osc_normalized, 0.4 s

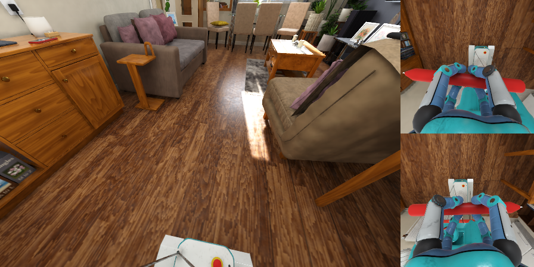R 478 -110 1188, 0 -1 -100, -71 -70 1, 26, tips 0 -19 121, 19 0 122, 0 20 122, -19 0 122. L 469 144 1193, 0 9 -100, 71 -71 -6, 9, tips 0 11 123, 12 0 123, 0 -12 123, -12 0 123. Base. Head 10 45. Camera 157 14 981, 70 12 -71, 17 -98 0

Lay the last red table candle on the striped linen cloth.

[0.001, -0.006, -0.001, 0.000, 0.000, 0.000, 0.83, 0.000, 0.000, 0.000, 0.000, 0.000, 0.000, 0.000, 0.000, 0.000, 0.000, 0.000, 0.000, -0.002, -0.002, -0.003, 0.000, 0.000, 0.000, 0.87, 0.000, 0.000, 0.000, 0.000, 0.000, 0.000, 0.000, 0.000, 0.000, 0.007, 0.000, 0.000, 0.013, 0.041, -0.203, 0.000, 0.000]
